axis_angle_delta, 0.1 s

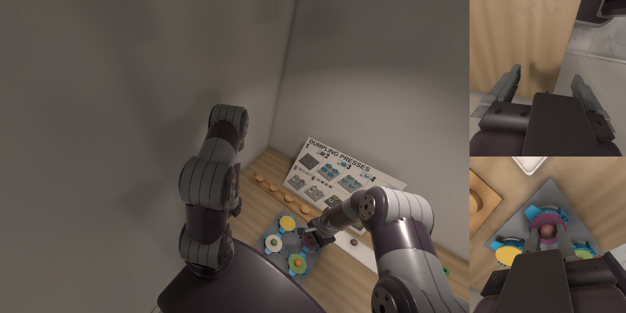R 397 -44 72, 0 0 -100, -53 -85 0, 32. L 241 280 102, 0 0 -100, -100 3 0, 94. Base. Camera 2 52 885, 50 42 -76, 65 -76 0

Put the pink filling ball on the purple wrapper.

right position: 0.0 0.0 0.1; gripper: 4.2
left rotation: 0.79 -0.61 0.07 0.1
base: 0.0 0.0 0.0
